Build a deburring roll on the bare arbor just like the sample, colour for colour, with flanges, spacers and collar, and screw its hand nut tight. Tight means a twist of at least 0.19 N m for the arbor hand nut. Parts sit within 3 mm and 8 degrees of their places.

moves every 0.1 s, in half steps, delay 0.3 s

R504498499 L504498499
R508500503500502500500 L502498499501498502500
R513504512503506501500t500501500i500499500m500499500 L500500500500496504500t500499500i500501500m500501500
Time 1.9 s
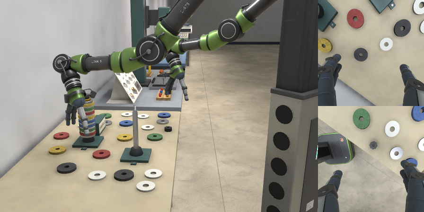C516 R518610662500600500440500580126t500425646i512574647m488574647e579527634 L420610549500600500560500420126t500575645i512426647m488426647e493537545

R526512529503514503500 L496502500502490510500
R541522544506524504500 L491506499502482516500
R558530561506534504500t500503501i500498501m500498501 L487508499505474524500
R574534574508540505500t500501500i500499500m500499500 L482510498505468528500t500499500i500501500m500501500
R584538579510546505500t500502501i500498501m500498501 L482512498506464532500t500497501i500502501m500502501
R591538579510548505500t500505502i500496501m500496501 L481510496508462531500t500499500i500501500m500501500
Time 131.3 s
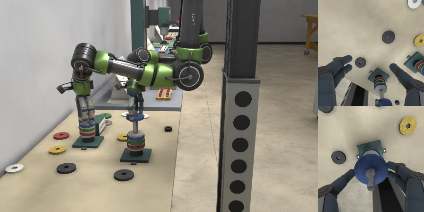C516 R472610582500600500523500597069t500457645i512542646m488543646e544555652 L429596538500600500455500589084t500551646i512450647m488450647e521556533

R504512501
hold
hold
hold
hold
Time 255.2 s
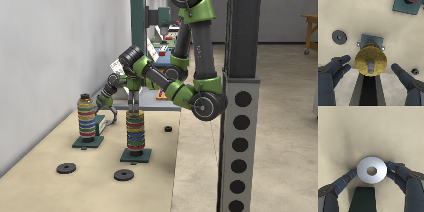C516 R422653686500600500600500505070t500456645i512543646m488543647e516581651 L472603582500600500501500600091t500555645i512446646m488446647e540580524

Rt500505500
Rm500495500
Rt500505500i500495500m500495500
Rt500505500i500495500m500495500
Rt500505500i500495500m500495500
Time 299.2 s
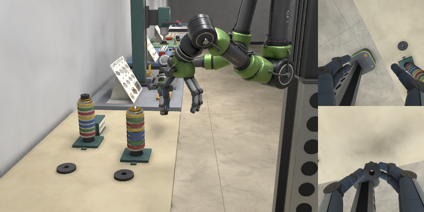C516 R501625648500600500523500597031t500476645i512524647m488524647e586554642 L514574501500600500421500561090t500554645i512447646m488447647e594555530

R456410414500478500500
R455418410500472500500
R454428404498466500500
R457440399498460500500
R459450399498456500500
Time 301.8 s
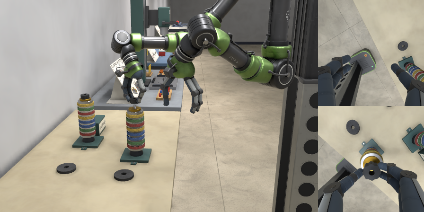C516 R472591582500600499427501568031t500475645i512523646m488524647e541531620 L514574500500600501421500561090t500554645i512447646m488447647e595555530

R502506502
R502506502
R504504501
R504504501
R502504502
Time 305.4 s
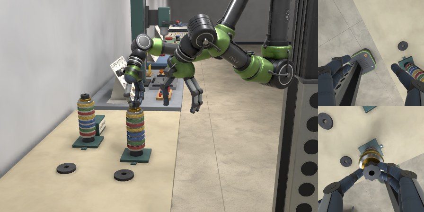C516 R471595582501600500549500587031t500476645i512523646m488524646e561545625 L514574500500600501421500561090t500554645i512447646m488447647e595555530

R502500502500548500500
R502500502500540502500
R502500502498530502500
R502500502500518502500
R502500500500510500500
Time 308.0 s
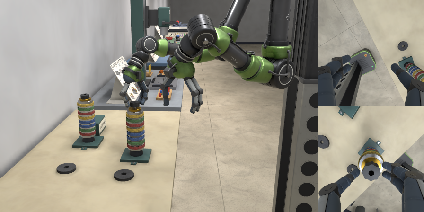C516 R471596582500600500573500568050t500466646i512533646m488533647e565547625 L514574500500600501421500561090t500554645i512447646m488447647e595555530

R500498500496378501500
R500496500496378501500
R500496500498380500500
R502496500498380500500
R502496500498380500500
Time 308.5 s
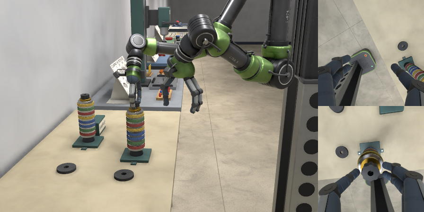C516 R471596582500600500502500600050t500466646i512533646m488533647e556543625 L514574501500600501421500561090t500554645i512447646m488447647e595555530

R504496499498392498500
R504496499500412498500
R504496501500440498500
hold
R502498502500486500500
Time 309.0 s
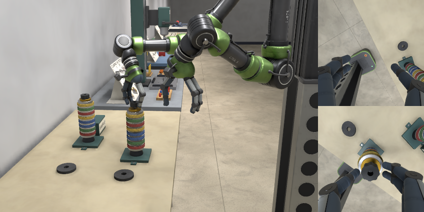C516 R471596582500600499429500571050t500466646i512533646m488533647e543533621 L514574500500600501421500561090t500554645i512447646m488447647e595555530

hold
hold
hold
Rt500505500i500496500m500495500
Ri500495500
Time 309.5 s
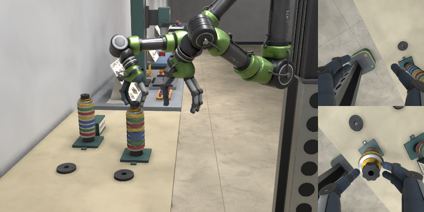C516 R471595582500600499416501555050t500466646i512533646m488533647e538529618 L514574500500600501421500561090t500554645i512447646m488447647e595555530

Rt500506500m500495500
R503498503t500506500i500495500m500494500
Rt500506500i500495500m500494500
Rt500501499i500495500m500494499
Rt500500499i500495500m500494499
Ri500495500m500499499
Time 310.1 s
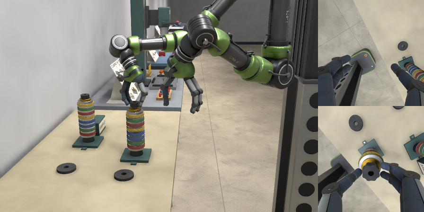C516 R471595582500600499417501555039t500472646i512528646m488527647e538529618 L514574500500600501421500561090t500554645i512447646m488447647e595555530

R502498502500502500500i500501500
R504500501500516500500t500508498i500497499m500496499
R504502501500532500500t500514496i500493498m500491498
R503502503500558500500t500517495i500489497m500488497
R503500503500578500500m500487497
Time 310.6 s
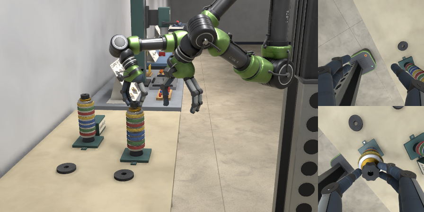C516 R471595582500600499417501555035t500471646i512523647m488524646e538529618 L514574500500600501421500561090t500554645i512447646m488447647e595555530

R503500503500592500500
R503500503500598500500
R503500503498600500500
R502500502498602500500
R502498502498602500500
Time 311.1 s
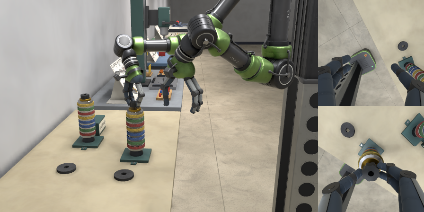C516 R471596582500600500444500583032t500474645i512522646m488523646e544534621 L514574500500600501421500561090t500554645i512447646m488447647e595555530

R502498502498602500500
R502498502498600500500
R502500502500600500500
R504500501500600502500
R504500501500598502500
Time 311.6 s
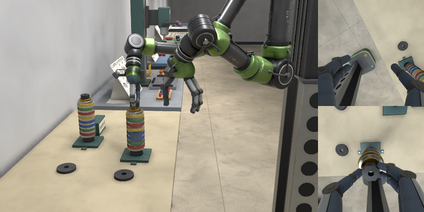C516 R471596582501600500511500599031t500474645i512522646m488523647e556542625 L514574500500600501421500561090t500554645i512447646m488447647e595555530

R504498499498586502500
R502498500498568502500t500511497i500493498m500491497
R502500500498542502500t500504499i500498499m500497499
Rt500499500i500501500m500501500
Rt500498500i500502500m500502500
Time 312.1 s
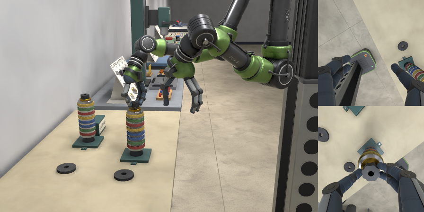C516 R471596582501600500571499571031t500474645i512522646m488523647e564547625 L514574500500600501421500561090t500554645i512447646m488447647e595555530

Rt500496500i500503500m500503500
Rt500496500i500504500m500504500
Rt500494500i500509500m500508500
R502498502t500496500i500507500m500506500
hold
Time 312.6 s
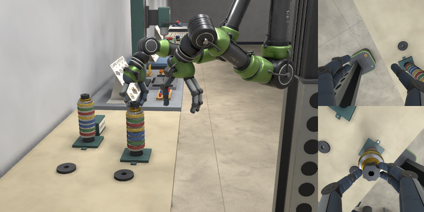C516 R471596582500600499583501556037t500472645i512525646m488526647e566547624 L514574501500600501421500561090t500554645i512447646m488447647e595555530

hold
R502498502500498500500t500499501
R502496502500486500500
R502496502500466500500
R503496503500436500500
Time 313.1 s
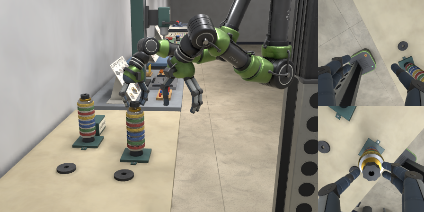C516 R471596582500600499583501556049t500466645i512533646m488533647e566547624 L514574500500600501421500561090t500554645i512447646m488447647e595555530

R503498503500410500500
R502498502500392500500
R500498500498384500500
R500496500498380500500
R500496500498378500500
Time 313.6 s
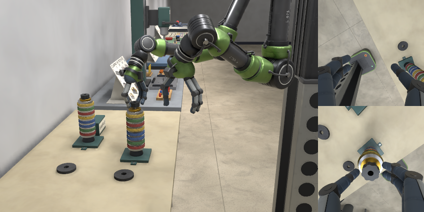C516 R472596582500600500557499582050t500466646i512533646m488533647e564546625 L514574500500600501421500561090t500554645i512447646m488447647e595555530

R500496500498378500500
R502496500498378500500
R502496502498380498500
R502496502498384498500
R502496500498402498500
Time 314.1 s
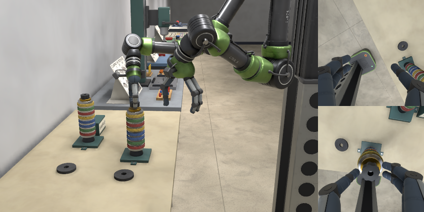C516 R471596582500600501477499597050t500466646i512533646m488533647e552540624 L514574501500600501421500561090t500554645i512447646m488447647e595555530

R504496499498426498500
R504498499500454498500
R504498501
hold
hold
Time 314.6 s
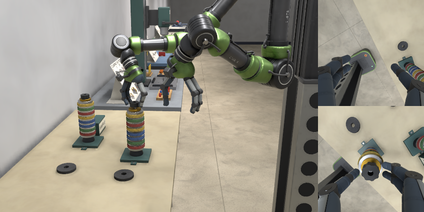C516 R471596582500600499420501560050t500466646i512533646m488533647e540530619 L514574500500600501421500561090t500554645i512447646m488447647e595555530

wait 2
Rt500505500i500495500m500495500
hold
Rt500506500m500495500
Rt500506500i500495500m500495500
Rt500506500i500496500m500495500
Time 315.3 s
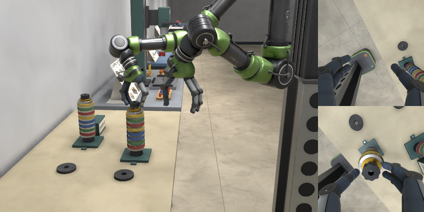C516 R471596582501600499416501555049t500466646i512532646m488532647e538528618 L514574500500600501421500561090t500554645i512447646m488447647e595555530

Rt500506500i500496500m500495500
Rt500500499i500496500m500495500
Rt500500499i500496500m500499499
R501500504500508500500i500499500m500500499
R502500502500522500500t500509498i500498499m500495498
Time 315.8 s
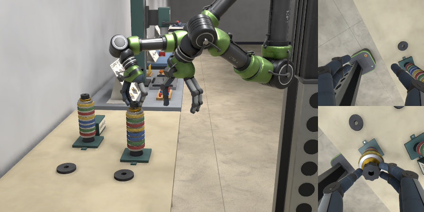C516 R472596582501600499416501555034t500474646i512525646m488525647e538528618 L514574500500600501421500561090t500554645i512447646m488447647e595555530

R503502503500546500500t500515496i500494498m500491498
R503502503500570502500t500512497i500496499m500493499
R501500504500586502500t500512497i500494499m500492499
R501500504500596500500t500513496i500493498m500491498
R501500504498600500500t500515496i500492498m500490497
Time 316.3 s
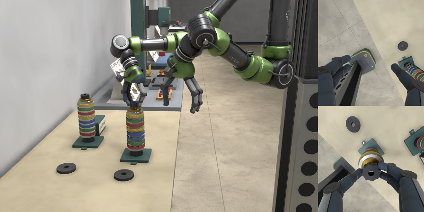C516 R472596582501600500426501567031t500475645i512523646m488523646e540530619 L514574500500600501421500561090t500554645i512447646m488447647e595555530

R501500504498602500500t500516495i500491497m500489496
R501500504498602500500t500517495m500488497
R503500503500602500500
R502500502500602500500
R502500502500602502500
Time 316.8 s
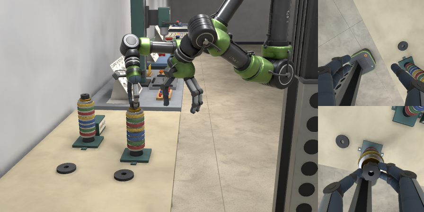C516 R471596582500600500482500598031t500475645i512522646m488523646e550539623 L514574500500600501421500561090t500554645i512447646m488447647e595555530

R502500502498600502500
R503500503498600502500
R503498503500592502500
R502500502500578502500
R502500502500556502500t500508498i500495499m500494498
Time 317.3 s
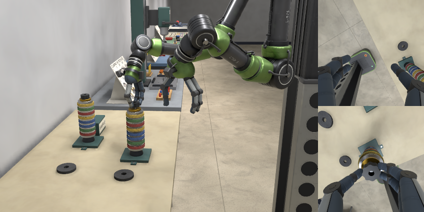C516 R471596582501600500550500586030t500475645i512523646m488523647e561545625 L514574500500600501421500561090t500554645i512447646m488447647e594555530

Rt500499500i500499500m500499500
Rt500498500i500501500m500501500
Rt500497500i500503500m500502500
Rt500497500i500504500m500504500
Rt500493500i500508500m500509500
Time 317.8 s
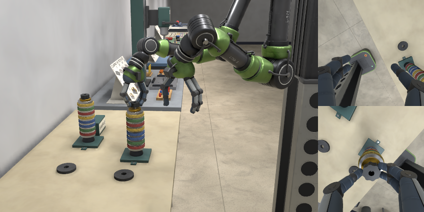C516 R471596582500600500582500557033t500474645i512523646m488524647e566547624 L514574500500600501421500561090t500554645i512447646m488447647e594555530

R502498502
Ri500505500m500505500
Ri500503500
hold
R502498502500492500500
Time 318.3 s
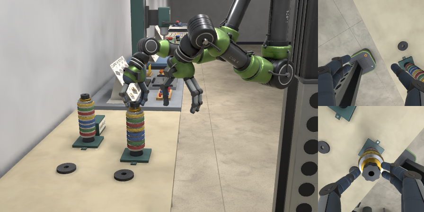C516 R471596582500600500583500556048t500467645i512531646m488532647e566547624 L514574500500600501421500561090t500554645i512447646m488447647e594555530

R502496502500478500500
R502496502500452500500
R502498502500422500500
R500498502498400500500
R500498502498386500500
R498496500498380500500
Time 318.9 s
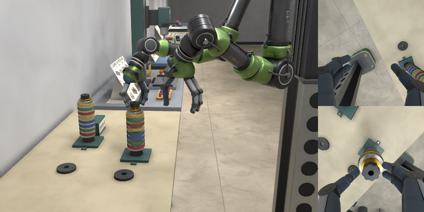C516 R471596582500600500576500565050t500466645i512533646m488533647e565547625 L514574500500600501421500561090t500554645i512447646m488447647e595555530

R500498500498378500500
R500496500498380500500
R502496500498380498500
R502496500498380498500
R502496500498380498500
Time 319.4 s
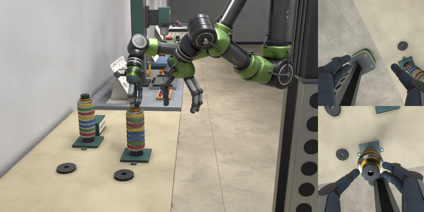C516 R471596582500600501511499599050t500466645i512533646m488533647e556543625 L514574501500600501421500561090t500554645i512447646m488447647e595555530

R502496502498390498500
R504496501498412498500
R504496501498440498500
R504498501
R502498502500486500500
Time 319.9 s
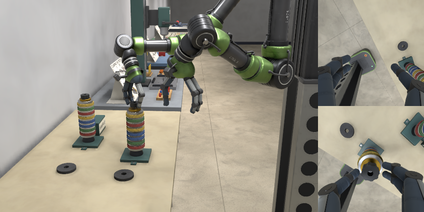C516 R471596582500600500434500575050t500466645i512533646m488533647e542533621 L514574500500600501421500561090t500554645i512447646m488447647e595555530

hold
hold
hold
R502498502t500504500i500496500m500495500
Rt500505500
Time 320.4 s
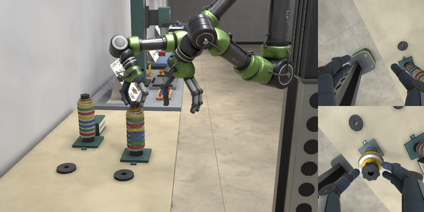C516 R471596582500600499417501555050t500466645i512533646m488533647e538529618 L514574500500600501421500561090t500554645i512447646m488447647e595555530

Rt500505500i500496500m500495500
Rt500505500i500496500m500494500
Rt500505500i500496500m500494500
Rt500505500i500496500m500495500
Rt500499500i500496501m500494500
Rt500499500i500496501m500499500
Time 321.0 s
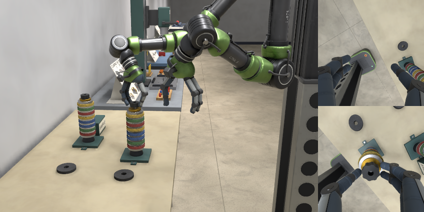C516 R471596582500600499417501555040t500471645i512529646m488527647e538528618 L514574500500600501421500561090t500554645i512447646m488447647e595555530

R502498502500502500500i500495500
R502500502500516500500i500494500
R502500502500536500500t500504499i500497499m500496499
R502500502500574500500t500510497i500494498m500491497
R502500502500610500500t500515495i500490496m500487496
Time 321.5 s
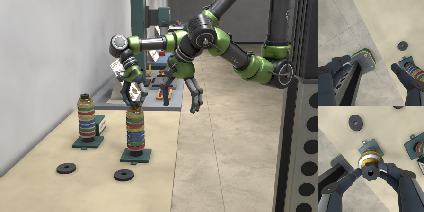C516 R471596582500600499417501556035t500471646i512523647m488524647e538528618 L514574500500600501421500561090t500554645i512447646m488447647e595555530

R504500501500634500500t500517495i500489496m500487496
R504498501500644500500t500514496i500491497m500489497
R504498501498648500500t500515495i500490497m500488496
R504498501498650500500
R504498501498650502500t500515496
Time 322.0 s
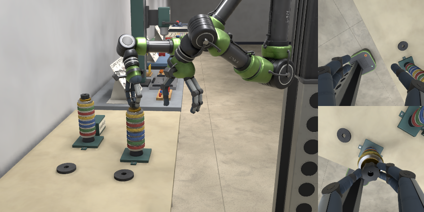C516 R471596582500600501465499594031t500473645i512521646m488522646e546536622 L514574500500600501421500561090t500554645i512447646m488447647e595555530

R504496501498646502500
R502496500498620502500
R502498500498588502500t500511497i500492498m500491498
R502498500498552502500t500504499i500497499m500497499
Rt500499500i500501500m500501500
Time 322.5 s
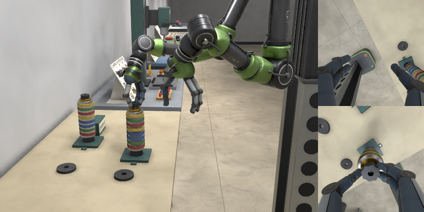C516 R471596582501600500562499578031t500473645i512521646m488522646e562546625 L514574500500600501421500561090t500554645i512447646m488447647e595555530

Rt500498500i500502500m500502500
Rt500497500i500503500m500503500
Rt500496500i500504500m500503500
Rt500493500i500510499m500509499
R502498502t500496501i500509500m500507500
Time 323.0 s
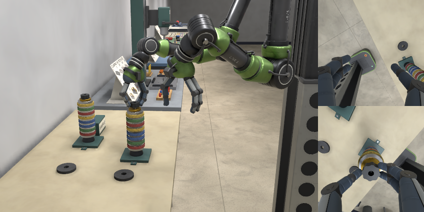C516 R471596582500600499583500556035t500472645i512524647m488524647e566547624 L514574501500600501421500561090t500554645i512447646m488447647e595555530

Ri500506500
Ri500502500
R502498502500498500500
R502498502500484500500
R502498502500462500500
R503498503500426500500
